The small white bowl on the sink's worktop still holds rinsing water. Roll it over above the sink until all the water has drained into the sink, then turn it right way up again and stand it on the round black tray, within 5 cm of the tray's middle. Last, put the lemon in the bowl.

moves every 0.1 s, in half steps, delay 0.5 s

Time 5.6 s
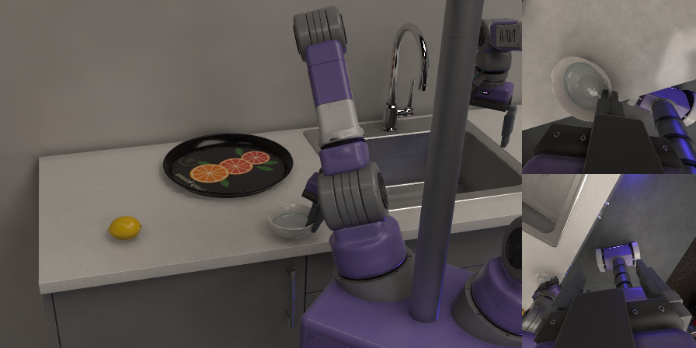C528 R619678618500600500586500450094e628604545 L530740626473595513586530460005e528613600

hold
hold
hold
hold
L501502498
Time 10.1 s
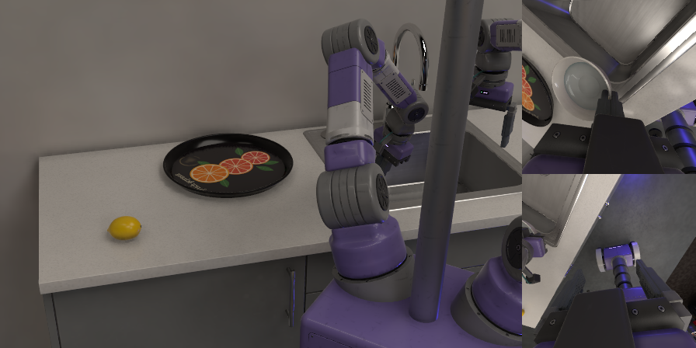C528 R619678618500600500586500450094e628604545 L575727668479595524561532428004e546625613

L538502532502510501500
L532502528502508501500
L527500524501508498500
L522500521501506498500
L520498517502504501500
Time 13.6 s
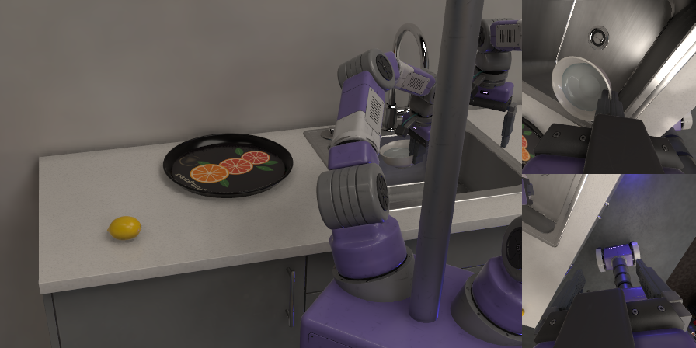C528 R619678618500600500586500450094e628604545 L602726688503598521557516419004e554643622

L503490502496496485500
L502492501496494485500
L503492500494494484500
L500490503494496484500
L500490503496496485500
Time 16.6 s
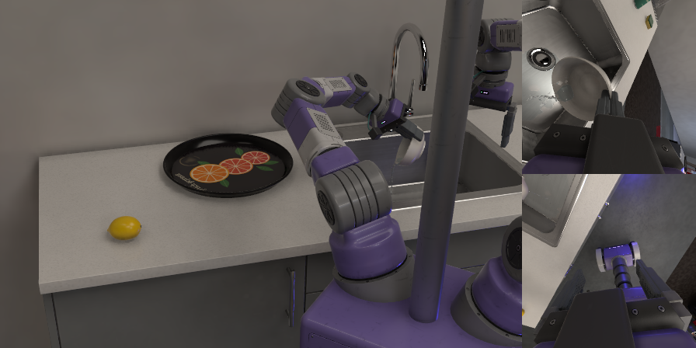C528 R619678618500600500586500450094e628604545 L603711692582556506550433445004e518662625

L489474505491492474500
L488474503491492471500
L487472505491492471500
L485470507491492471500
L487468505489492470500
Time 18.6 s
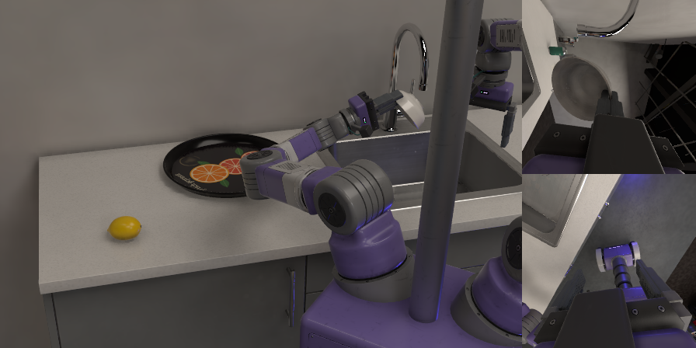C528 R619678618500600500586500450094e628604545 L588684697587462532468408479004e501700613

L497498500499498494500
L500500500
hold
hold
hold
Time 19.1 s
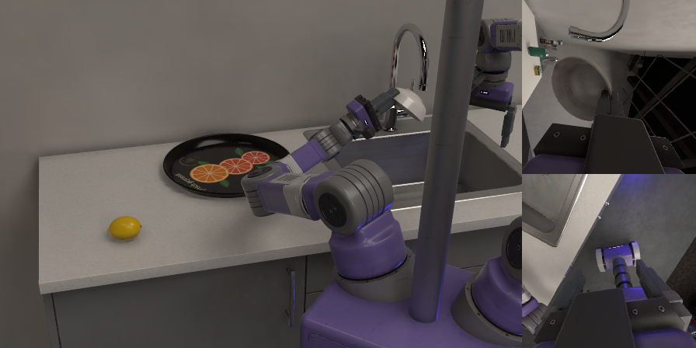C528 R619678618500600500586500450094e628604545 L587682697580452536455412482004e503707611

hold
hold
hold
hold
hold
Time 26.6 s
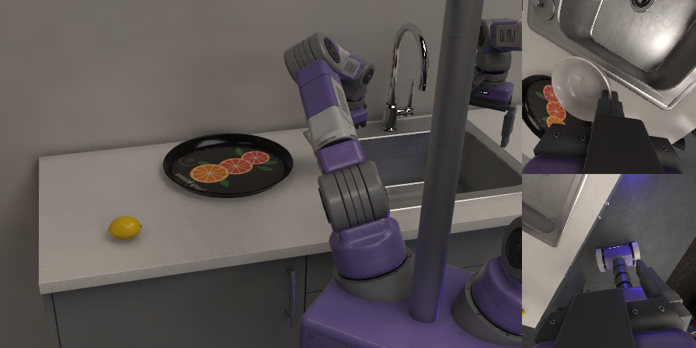C528 R619678618500600500586500450094e628604545 L548717694491596526551527418004e525632616

L415508508
L418512508502500501500
L423514509
L425516508
L428518508
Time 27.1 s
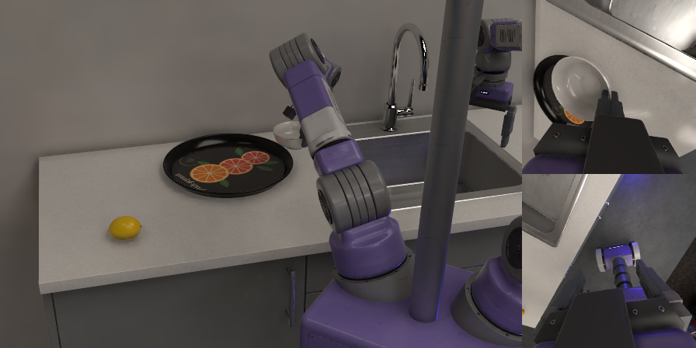C528 R619678618500600500586500450094e628604545 L526719696485595527547531418004e518632614

L431520507
L437520506
L442522505
L449522506
L455522505
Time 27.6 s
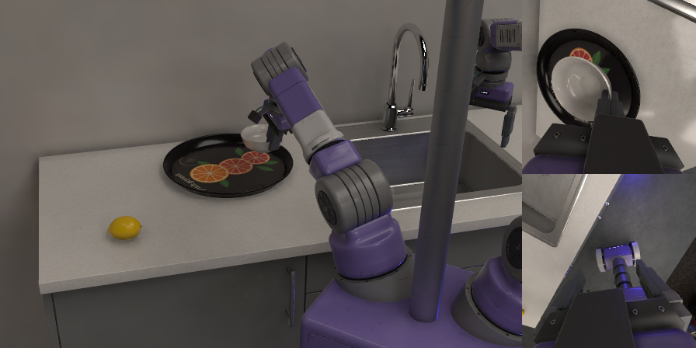C528 R619678618500600500586500450094e628604545 L503723698485595528547532418004e508638612

L465520504
L470518503
L482516502
L487514501
L494514501
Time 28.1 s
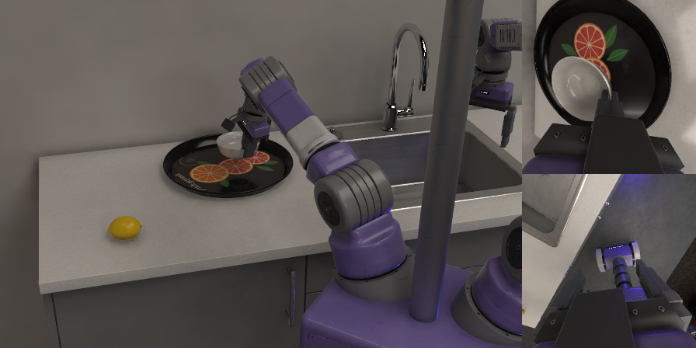C528 R619678618500600500586500450094e628604545 L489729699485595528547532418004e503644613

L497510500
L500506500
hold
L503502500
hold
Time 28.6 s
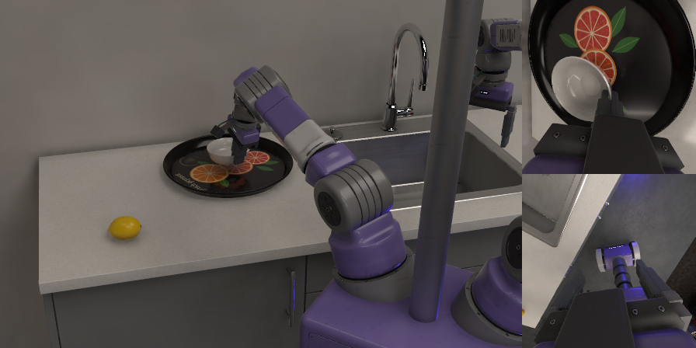C528 R619678618500600500586500450094e628604545 L483734699485595528547532418004e501650614

hold
hold
L500500500
L500504500
L500506500
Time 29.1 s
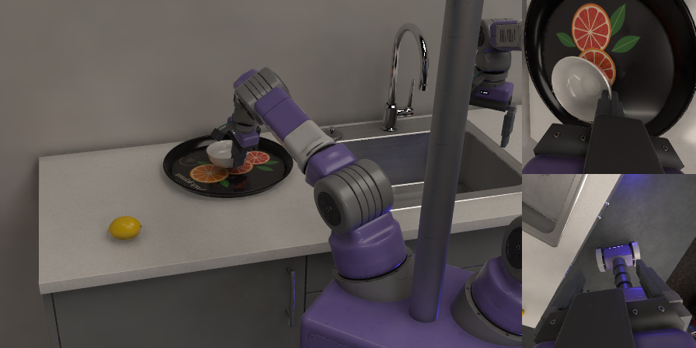C528 R619678618500600500586500450094e628604545 L483735699484595528547532418004e501651614

L500508500
L500508500
L502508501
L500504503
L499504502
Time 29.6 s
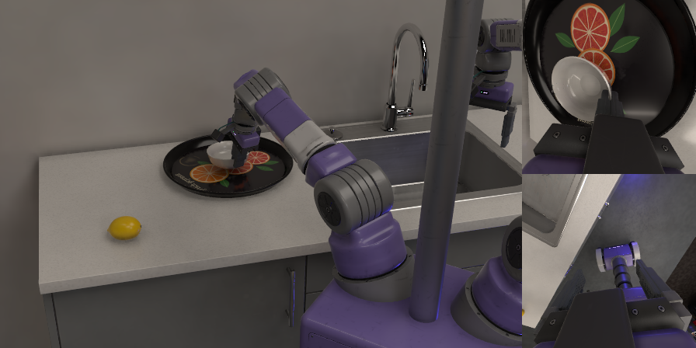C528 R619678618500600500586500450094e628604545 L483736699485595528547532418004e501651614

hold
L500502500
L500502500
L500504500
L500504500
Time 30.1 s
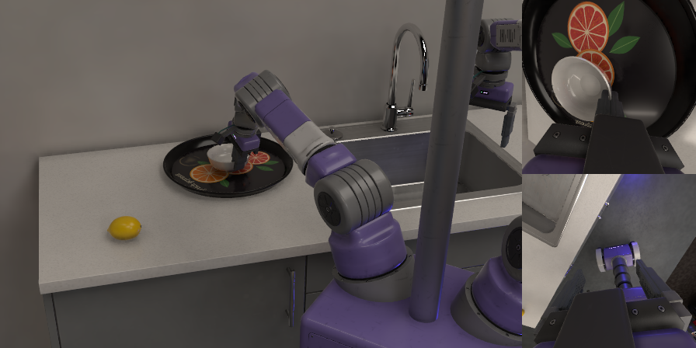C528 R619678618500600500586500450094e628604545 L483738700485595528547532418004e501653615

L500500500
hold
hold
hold
hold
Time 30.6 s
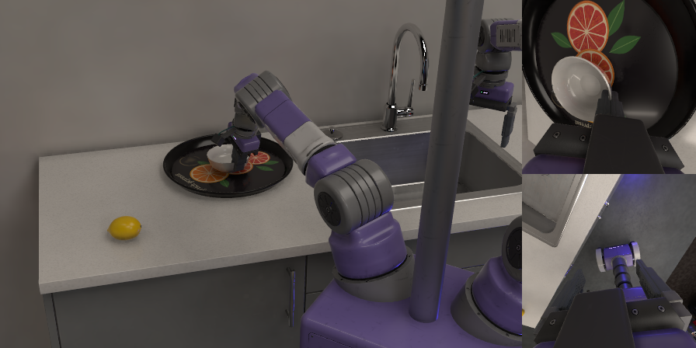C528 R619678618500600500586500450094e628604545 L483739700484594529547533418004e501653615

hold
L500500500500500500525
hold
hold
hold
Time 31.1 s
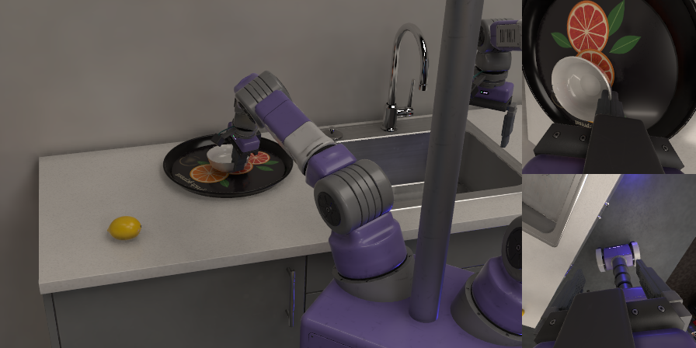C528 R619678618500600500586500450094e628604545 L483739700484595528547532418004e501653615

L501500498
hold
hold
hold
L501496498
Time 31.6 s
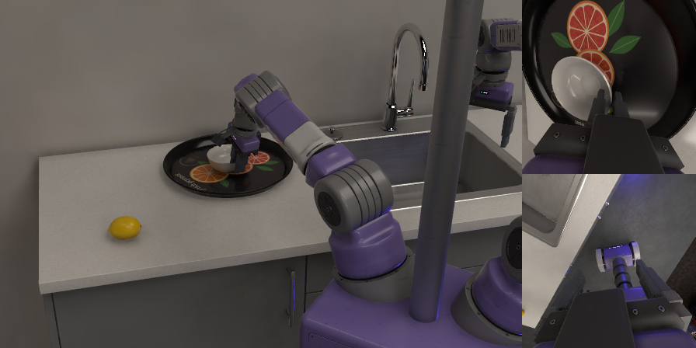C528 R619678618500600500586500450094e628604545 L483739700484595528547532418029e501653615

L501492496
L502484494
L501476491
L502470487
L499466484
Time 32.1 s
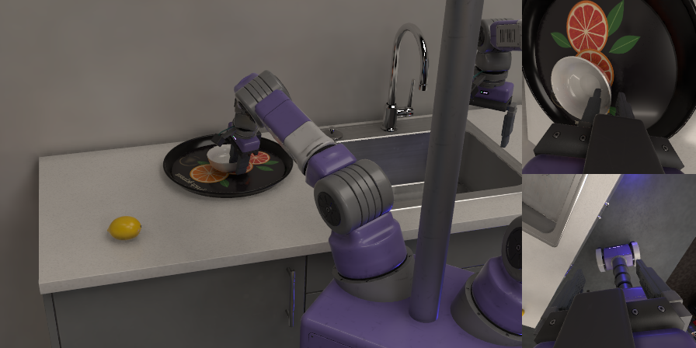C528 R619678618500600500586500450094e628604545 L483738699484595528547532418029e501653615

L495464479497500500500
L489464475497502500500
L484464471497504500500
L478464465497508500503
L472464460496512502500
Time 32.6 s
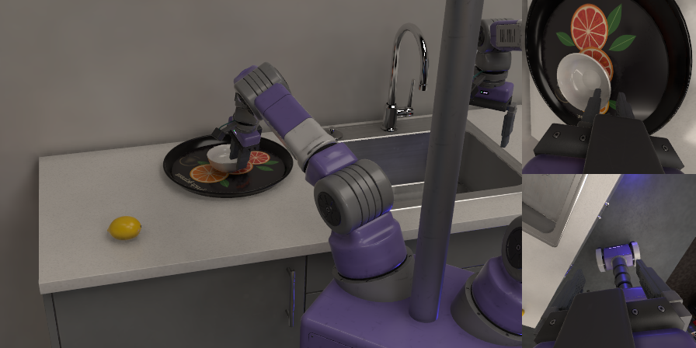C528 R619678618500600500586500450094e628604545 L484733697484595528547533418029e501648613

L463466456495514504507
L454472450492516504500
L447476443492520504507
L439480434491522506500
L432480430489524505509
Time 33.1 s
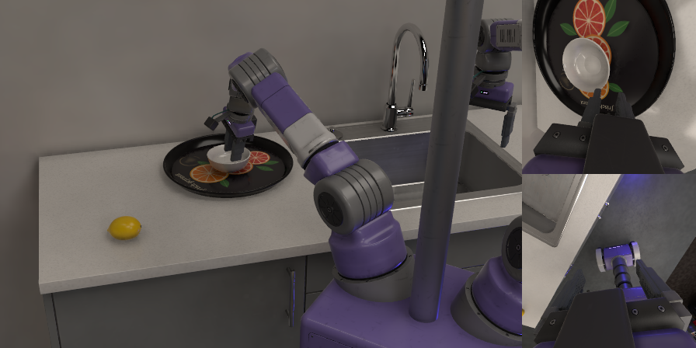C528 R619678618500600500586500450094e628604545 L479722688485595527542531415032e497636604

L428486426489526505500
L426490425489526505510
L425496422490528507500e471492452
L423502418488528506509e471496452
L425506419488528506500
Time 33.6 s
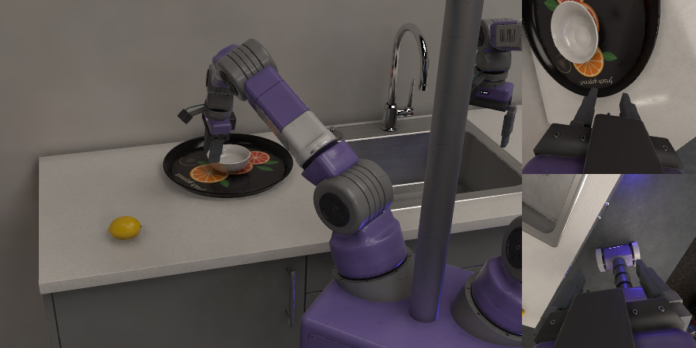C528 R619678618500600500586500450094e628604545 L466716674485596523526527407050e493629595

L430508423489528505508
L436512427491528506500
L440514433491526506507
L447518437490524507500
L452522443491522506503
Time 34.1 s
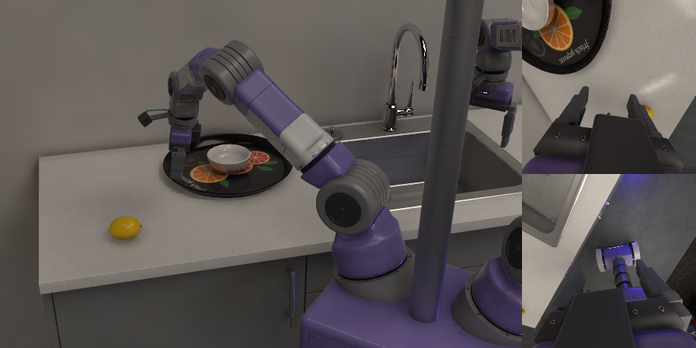C528 R619678618500600500586500450094e628604545 L444715650485597517498516401071e485626581

L461522452492522504500
L468522462492520504500
L476522468494516505500
L480522473495512504500
L487518481496508502500
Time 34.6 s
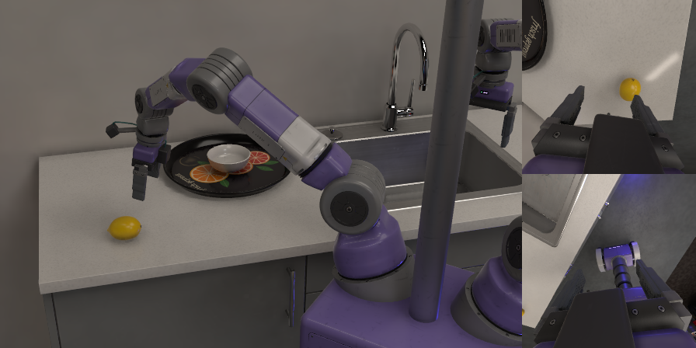C528 R619678618500600500586500450094e628604545 L429719632483598512474507404089e480627573

L492516487497506500500
L496512492
L496506495
L497502498
hold
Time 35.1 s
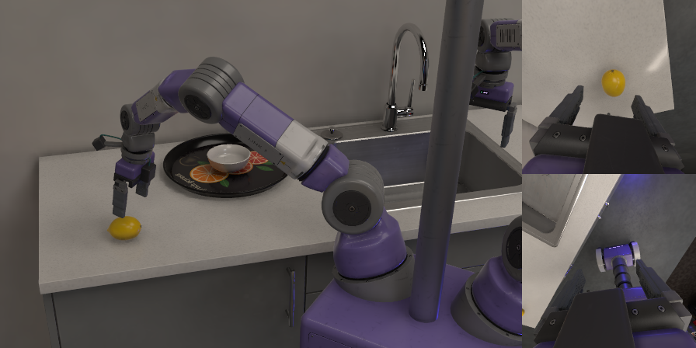C528 R619678618500600500586500450094e628604545 L423725624481598509460501408089e477630570

hold
hold
L500504500499496502500
L499510502499492502497
L496518502500488500500
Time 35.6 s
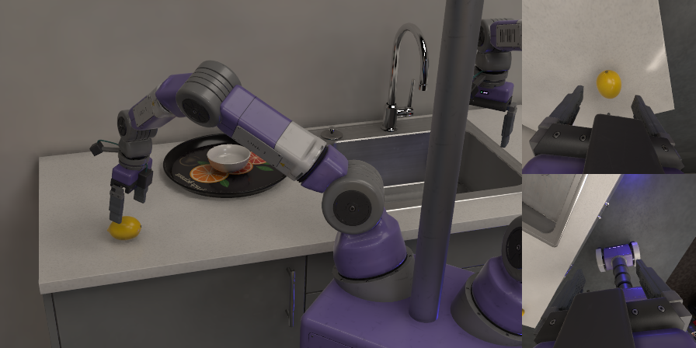C528 R619678618500600500586500450094e628604545 L422726623482598509459500409089e476631569

L494524501500484500500
L493530503500482500500
L495532504500480500500
L495536504500480500500
L493538503500482500500
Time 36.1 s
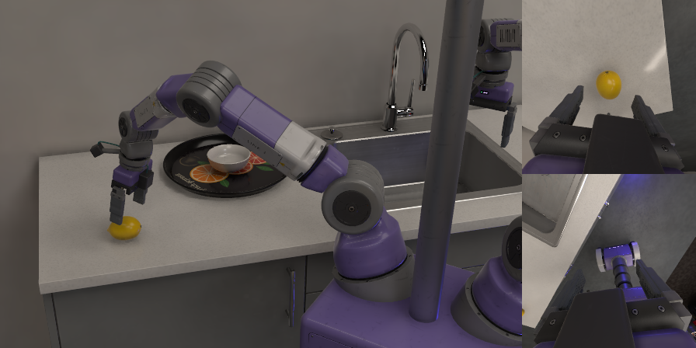C528 R619678618500600500586500450094e628604545 L422728623481598507464500407089e476633571

L492534501500488500500
L493526503502494501496
L496520502
L498512503500498500500
L499506502
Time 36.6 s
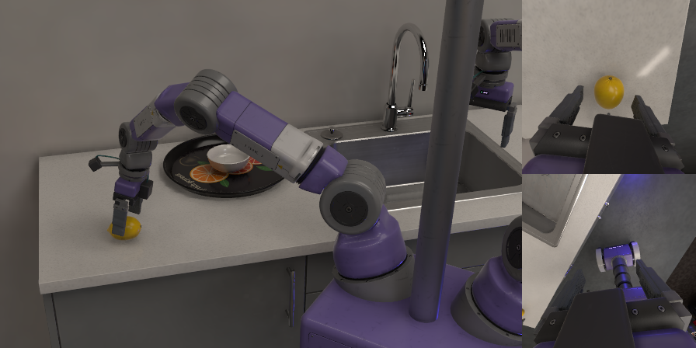C528 R619678618500600500586500450094e628604545 L420738624480598504481500402086e474639575

hold
hold
L498500499500500500496
hold
hold
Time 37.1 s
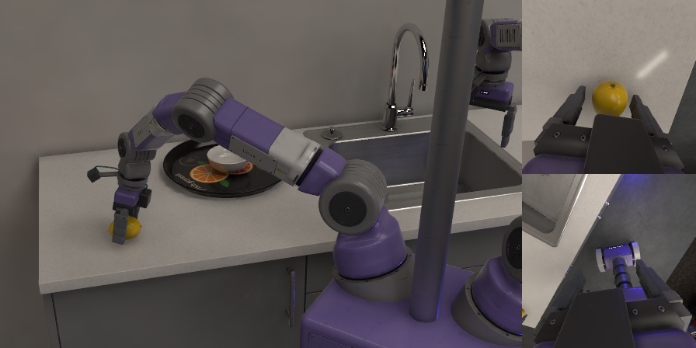C528 R619678618500600500586500450094e628604545 L419742624480598503484500401082e473643576

hold
L500500500500500500496
hold
L500500500500500500496
hold
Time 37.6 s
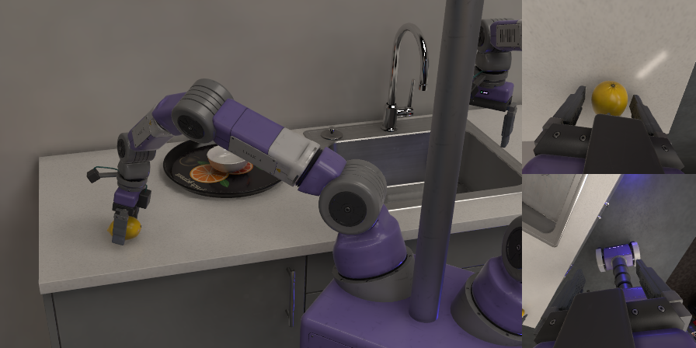C528 R619678618500600500586500450094e628604545 L419742624480598503484500401078e472643576

L500500500500500500496
hold
L500500500500500500496
hold
L500500500500500500496
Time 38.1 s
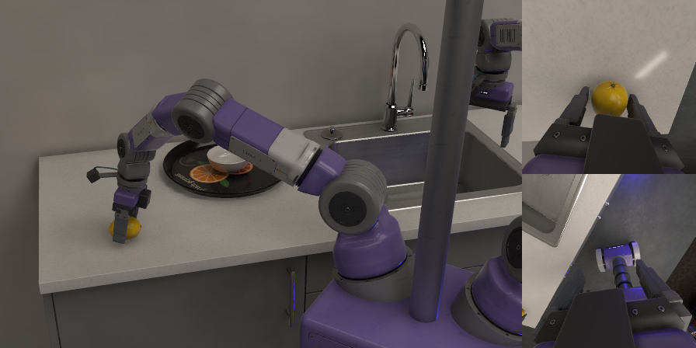C528 R619678618500600500586500450094e628604545 L419742624480598503484500401070e472643576

hold
L500500500500500500496
hold
L500500500500500500496
hold
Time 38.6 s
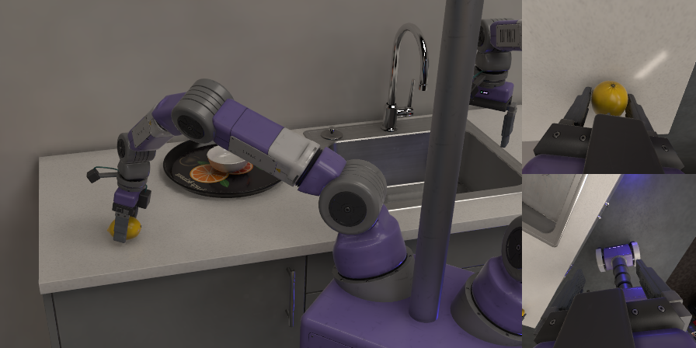C528 R619678618500600500586500450094e628604545 L419742624480598503484500401058e472643576

L500500500500500500496
hold
L500500500500500500506
hold
hold
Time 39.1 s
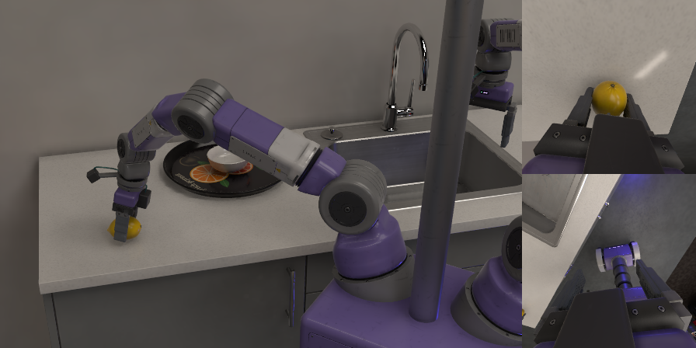C528 R619678618500600500586500450094e628604545 L419742624480598503484500401055e472643576

L502496501
L502492501
L502486501
L502480501500502500500
L502474504502504501500
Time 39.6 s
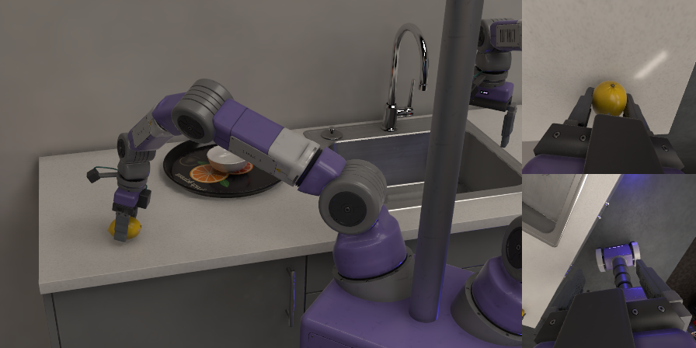C528 R619678618500600500586500450094e628604545 L419742624480598503484500401054e472643576

L505468506502506501500
L509464511500508503500e507478490
L511462515500510503500
L512462521502512504500
L516462529503514502500
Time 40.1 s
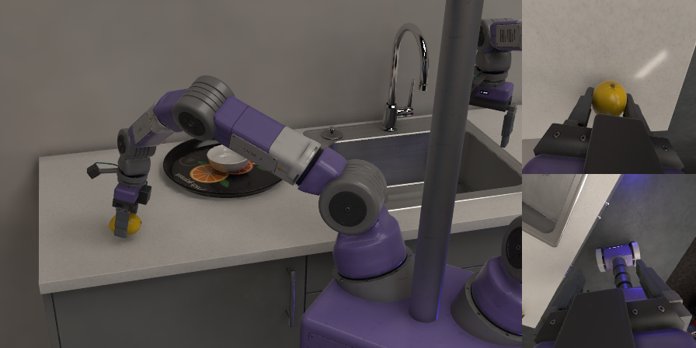C528 R619678618500600500586500450094e628604545 L419738625480598504483500401054e474640576

L522462535502518504500
L527462541504520505500
L533462550505520506500
L536466556504520505500
L545470564504522505500
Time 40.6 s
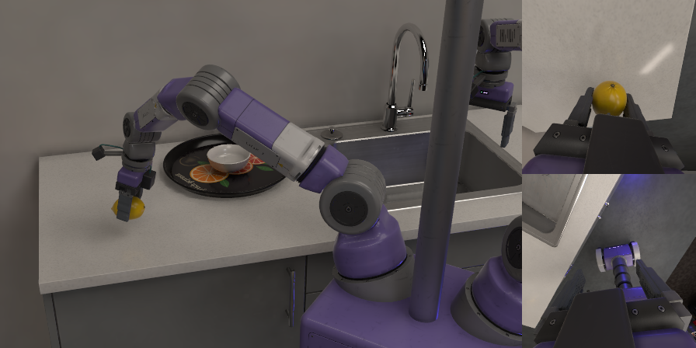C528 R619678618500600500586500450094e628604545 L422728630477597508473501404054e476634575

L549472572504524505500
L556476577505524506500
L558480581505524506500
L559486586505526506500
L559490589504524505500
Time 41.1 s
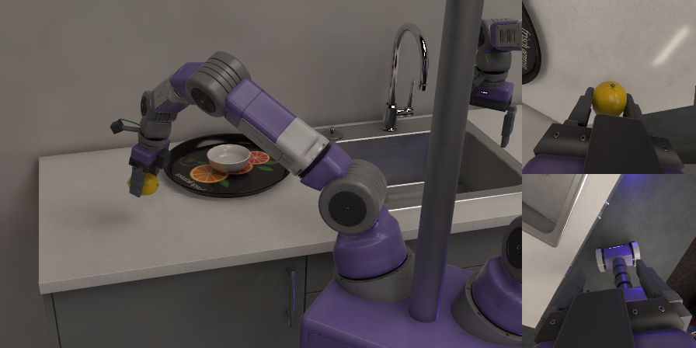C528 R619678618500600500586500450094e628604545 L430720642475596514457502410054e480630577

L561492590504524505500
L562492591505524506500
L561498590505522506500e513534547
L559502586505520506500
L555508581504520505500
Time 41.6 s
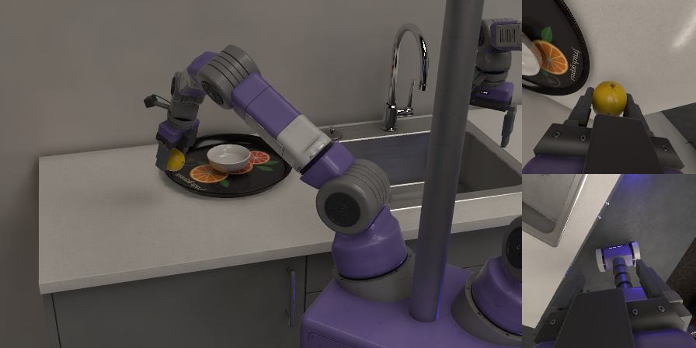C528 R619678618500600500586500450094e628604545 L446715666474593525436503423054e485630587

L550512575504518505500
L548516567505516503500
L543518560505516503500
L537520551503512502500
L532524545502510504500
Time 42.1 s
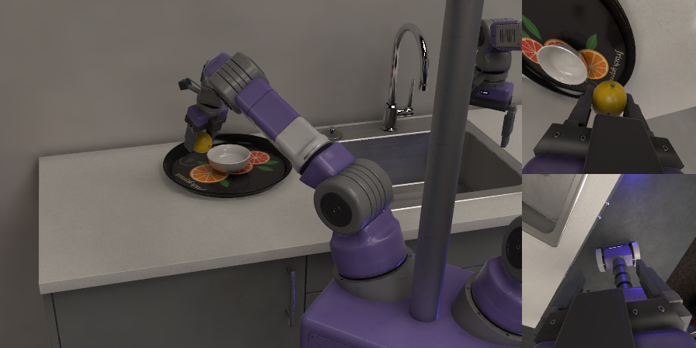C528 R619678618500600500586500450094e628604545 L462715690475591533421501438054e490639600

L525528537
L521530530502504501500
L514530522
L510530514
L507530510
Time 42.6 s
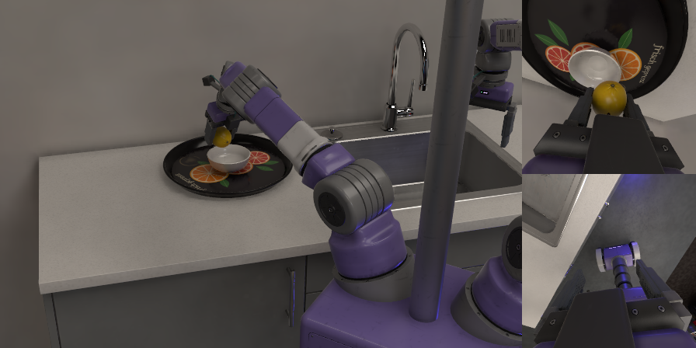C528 R619678618500600500586500450094e628604545 L472720705477589539414500449054e496650611

L506530509
L503528507
L500522503
L499514502
L500508500
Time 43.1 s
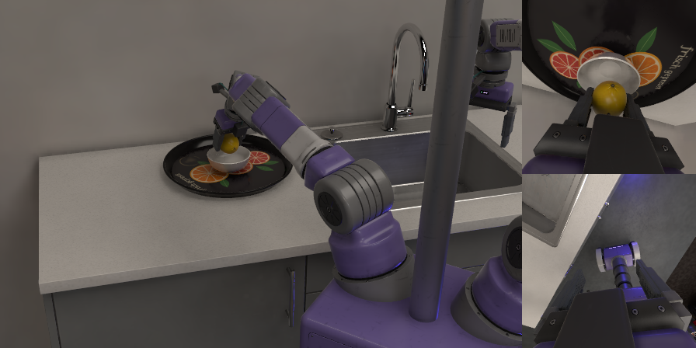C528 R619678618500600500586500450094e628604545 L476728711477589540413500450054e500657615

hold
hold
hold
L500500500
L501504498
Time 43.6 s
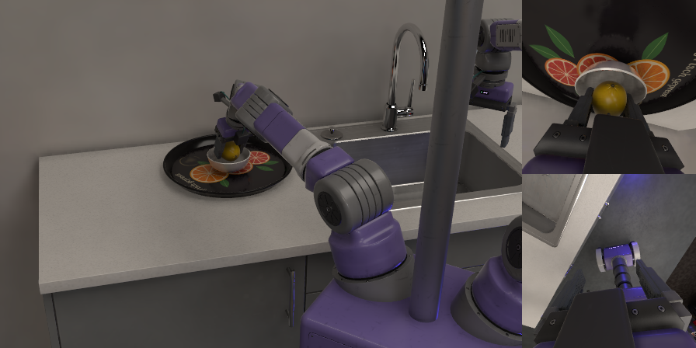C528 R619678618500600500586500450094e628604545 L476734712477589540413500450054e501662617

L502508497
L500510497
L498508499
L500508500
L500506500
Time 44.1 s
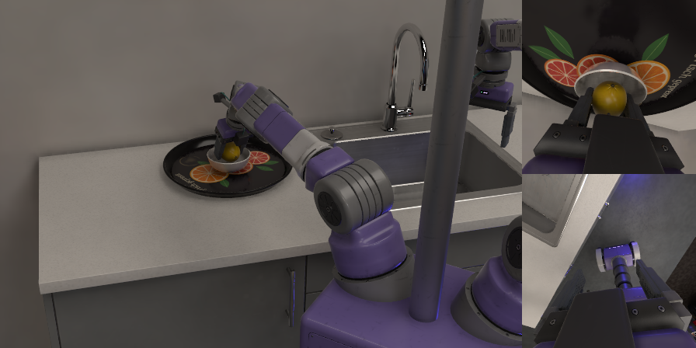C528 R619678618500600500586500450094e628604545 L477735712477589540413500450054e501663617

L500506500
L499504502
L499504502
L500504500
L501504498
